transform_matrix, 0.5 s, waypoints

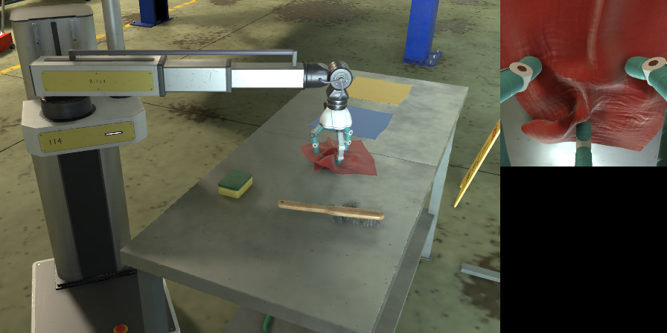R 306 755 21, 1 0 -100, 63 78 1, 89, tips 0 -53 147, 46 26 147, -45 26 147. Camera 1637 34 792, -83 28 -48, 32 95 0
matrix: -0.780 0.626 0.005 0.306 0.626 0.780 0.003 0.755 -0.002 0.006 -1.000 0.021; gripper: 0.089; thumb: 0.000 -0.053 0.147; index: 0.046 0.026 0.147; middle: -0.045 0.026 0.147

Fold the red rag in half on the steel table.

matrix: -0.780 0.626 0.005 0.306 0.626 0.780 0.003 0.754 -0.002 0.006 -1.000 0.011; gripper: 0.091; index: 0.046 0.027 0.147
